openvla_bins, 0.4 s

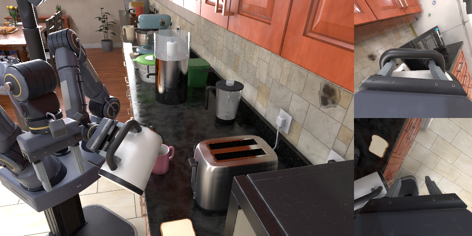R -255 131 571, 11 92 38, -68 35 -65, 66. L -158 79 768, 82 20 -53, -43 83 -35, 88. Camera 685, 2 -87 -49

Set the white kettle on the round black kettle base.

128 128 128 128 128 128 152 128 128 128 128 128 128 255
